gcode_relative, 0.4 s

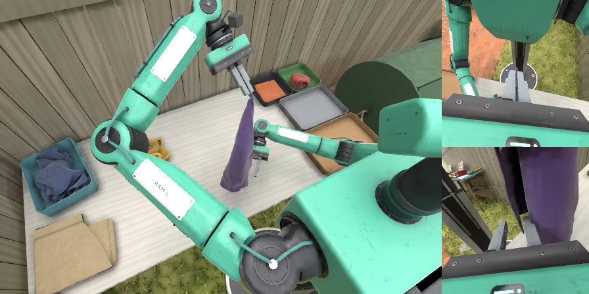R 398 33 175, -73 65 -21, 68 73 -10, 29. L 442 87 632, -76 -20 -62, -12 98 -17, 2. Base. Camera 73 354 1067, 47 -25 -85, -44 -90 2

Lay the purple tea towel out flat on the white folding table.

T1 G91 G1 X-5.4 Y10.7 Z-2.5 A-0.1 B0.1 C-0.1 S8.3
T2 G91 G1 X0.0 Y0.4 Z0.0 A0.0 B0.0 C0.0 S0.0
